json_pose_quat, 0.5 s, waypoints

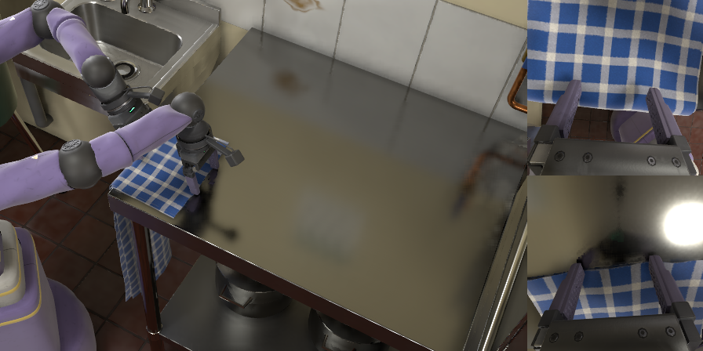R 531 -136 896, 14 -14 -98, -71 -70 0, 68. L 436 -38 919, 40 -41 -82, -71 -70 0, 68. Camera 323 -962 1949, 24 58 -78, 95 -30 6
{"right": {"position": [0.531, -0.136, 0.896], "rotation": [0.038, 0.919, -0.383, 0.091], "gripper": 0.068}, "left": {"position": [0.436, -0.038, 0.919], "rotation": [0.118, 0.880, -0.368, 0.277], "gripper": 0.068}}

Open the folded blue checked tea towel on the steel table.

{"right": {"position": [0.536, -0.141, 0.890], "rotation": [0.040, 0.918, -0.382, 0.095]}, "left": {"position": [0.437, -0.041, 0.894], "rotation": [0.116, 0.882, -0.364, 0.278]}}
